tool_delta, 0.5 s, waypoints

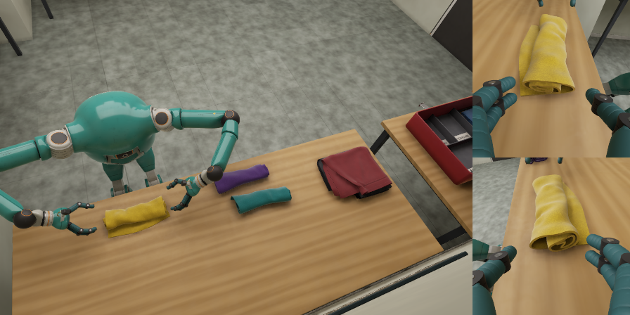R -514 1257 489, 79 55 26, 28 6 -96, 89, tips 0 -54 146, 12 53 147, -12 52 146. L -186 1256 598, -79 55 -25, -34 -5 94, 89, tips 0 54 146, 12 -53 147, -12 -53 147. Base. Camera 2130, 7 83 55, 100 -8 0

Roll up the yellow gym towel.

R498500505500499488501t500500500i500501500m500500500 L497500503500499511501t500500500i500500500m500500500 B500500500
